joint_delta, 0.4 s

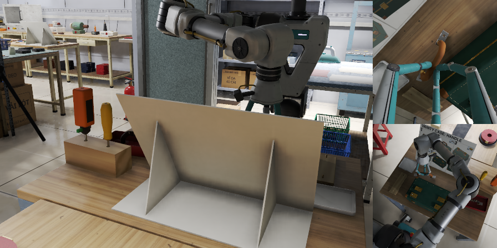R joints 106 17 -103 81 -74 88 41, 525 30 864, -14 -5 -99, -92 -36 15, 8, tips 0 -15 198, 5 7 197, -4 7 197. Torso joints 256. Camera 1371 243 1222, -84 -43 -32, -46 89 1

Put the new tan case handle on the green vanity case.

R535502522493527540496492t500516495i490488495m511488494
